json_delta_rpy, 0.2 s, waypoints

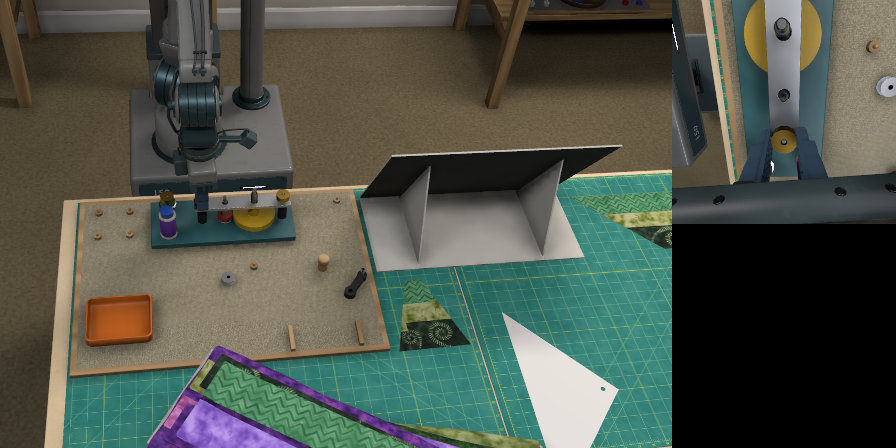R 370 12 91, 0 0 -100, 100 7 0, 23. Base. Camera 1443 -17 1223, -65 18 -74, 16 98 9

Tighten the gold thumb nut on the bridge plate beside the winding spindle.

{"arm": {"position": {"x": -0.3, "y": 1.0, "z": 0.0}, "rotation": {"roll": 0.0, "pitch": 0.0, "yaw": -29.0}, "grip": 0.14}}
